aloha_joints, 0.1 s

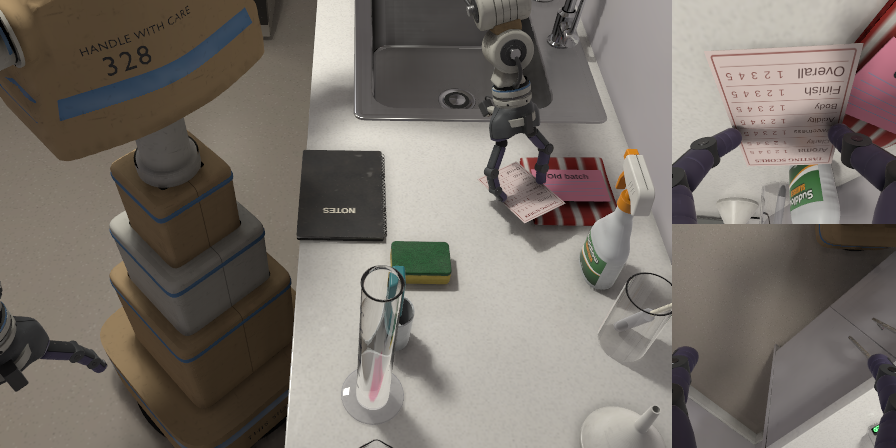R joints 130 1 135 77 54 48 103, 455 -426 1107, 0 0 -100, 0 100 0, 126, tips 0 -74 146, 0 74 147. L joints 101 41 -119 76 -46 3 24, 571 352 977, 43 -11 -90, 25 97 0, 66, tips 0 42 146, 0 -41 147. Torso joints 568. Camera 913 -405 1805, -46 44 -77, 69 72 0
[1.764, 0.722, -2.077, 1.319, -0.797, 0.056, 0.411, 0.52, 0.000, 0.042, 0.146, 0.000, -0.041, 0.147, 2.261, 0.016, 2.353, 1.338, 0.942, 0.832, 1.793, 1.00, 0.000, -0.074, 0.146, 0.000, 0.074, 0.147, 0.568]

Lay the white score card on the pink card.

[1.742, 0.703, -2.061, 1.289, -0.841, -0.065, 0.647, 0.40, 0.000, 0.038, 0.146, 0.000, -0.037, 0.147, 2.258, 0.015, 2.352, 1.341, 0.941, 0.827, 1.791, 1.00, 0.000, -0.074, 0.146, 0.000, 0.074, 0.147, 0.570]
